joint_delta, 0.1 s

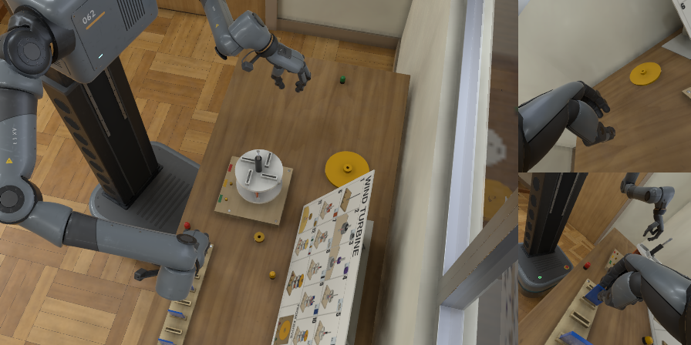R joints 36 60 -53 82 116 -74 -100, 478 -262 74, -4 11 -99, -37 92 12, 0, tips 16 41 123, 24 56 125, 6 55 124, -13 40 61. L joints -13 40 -28 132 -8 -83 68, 434 261 155, 3 1 -100, -89 -46 -3, 28, tips 16 -24 124, 26 -69 124, 6 -69 124, -13 -40 66. Torso joints 757. Base. Camera 904 -566 1337, -29 40 -87, 84 55 -2

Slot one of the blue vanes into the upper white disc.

R518519498538512501535500t505532483i499483493m500484491r500500498 L500500500498500502500501t500499500i500499500m500500500r500500500 B500500500
